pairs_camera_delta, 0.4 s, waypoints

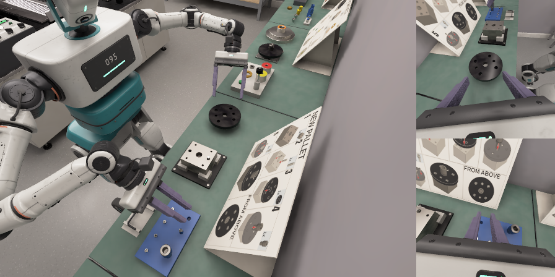R -68 203 611, 64 63 44, -34 75 -57, 27. L 81 -181 916, -9 99 13, -99 -11 9, 100. Base. Camera 695, -1 -61 -79

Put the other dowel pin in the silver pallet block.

R: position x=-12 y=+36 z=-5 rotation rx=-0.3 ry=+1.0 rz=+1.8 grip=+3 | L: position x=+0 y=+0 z=+1 rotation rx=-0.7 ry=-0.1 rz=+0.3
